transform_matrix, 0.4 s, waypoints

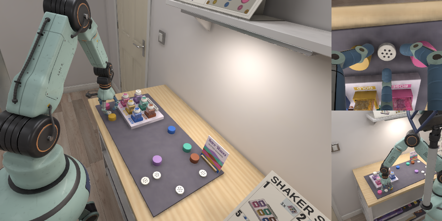R 307 353 41, 0 0 -100, 58 82 0, 48, tips 0 -32 147, 28 16 146, -28 16 146. Base. Camera 89 -485 685, 49 64 -60, 84 -54 10
matrix: -0.816 0.578 -0.004 0.307 0.578 0.816 -0.003 0.353 0.001 -0.005 -1.000 0.041; gripper: 0.048; thumb: 0.000 -0.032 0.147; index: 0.028 0.016 0.146; middle: -0.028 0.016 0.146
base: 0.000 0.000 0.000

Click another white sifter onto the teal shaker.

matrix: -0.816 0.578 -0.002 0.306 0.578 0.816 -0.001 0.352 0.001 -0.003 -1.000 0.024
